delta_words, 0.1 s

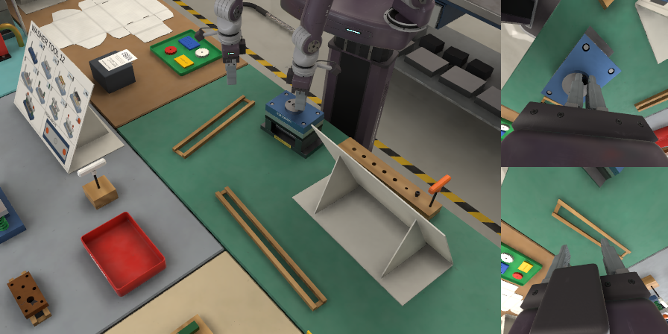R -58 942 1248, 0 100 0, 10 0 -99, 60. L 153 975 1145, 0 100 0, -25 0 -97, 12. Base. Camera 1974, 0 74 67, 100 0 0

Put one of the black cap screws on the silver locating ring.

R right 0 tipaway 0 L right 0 open 15 B500500500
